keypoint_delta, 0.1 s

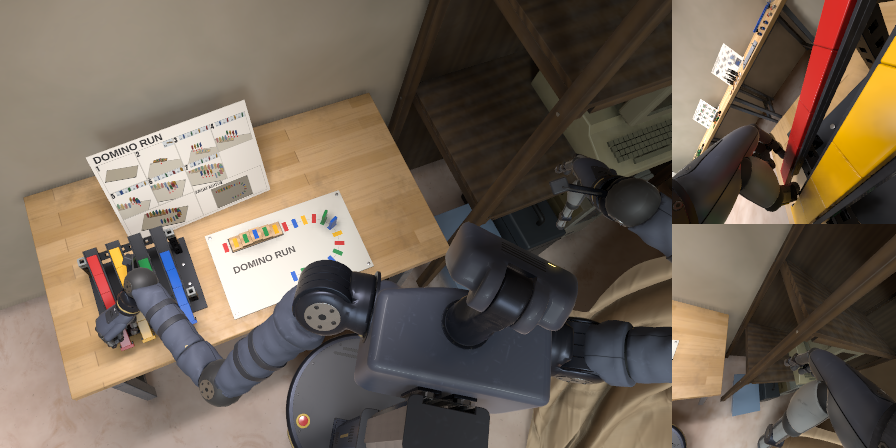R 514 884 446, 0 100 0, 19 0 98, 96, tips 15 -12 123, 21 106 124, 4 106 125, -13 107 122, -28 104 102. L -411 1415 270, 12 95 -27, 92 0 39, 23, tips 15 -20 124, 15 -74 125, 6 -43 74, -10 -40 66, -21 -39 59. Base. Camera 1470, 8 92 39, 100 -9 0

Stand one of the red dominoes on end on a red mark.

R500500500t500500500 L500500500496500499504500502t500495500i500504500m500500500r500500500l500499499 B500500500
